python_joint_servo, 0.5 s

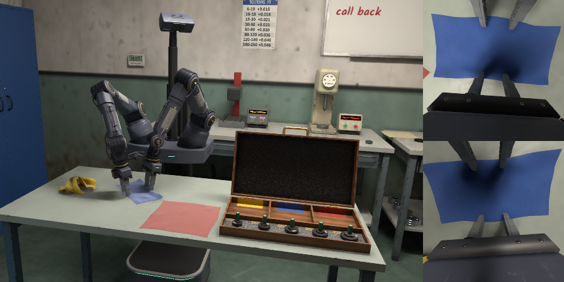R joints -5 65 11 77 -29 51 -102, 524 -45 18, -11 11 -99, 70 71 0, 42. L joints -21 55 -3 107 -37 20 8, 443 34 18, 11 -11 -99, -70 -71 0, 42. Torso joints 597. Base. Camera 1917 612 636, -95 -18 -24, -20 98 3
right.servo_j([-0.094, 1.135, 0.193, 1.351, -0.506, 0.893, -1.784])
right.gripper.move(0.042)
left.servo_j([-0.358, 0.964, -0.059, 1.863, -0.653, 0.356, 0.143])
left.gripper.move(0.042)
torso.move(0.597)
base.move(0.000, 0.000, 0.000)

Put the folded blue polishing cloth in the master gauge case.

right.servo_j([-0.089, 1.157, 0.190, 1.335, -0.510, 0.885, -1.788])
left.servo_j([-0.357, 0.983, -0.066, 1.854, -0.657, 0.342, 0.146])
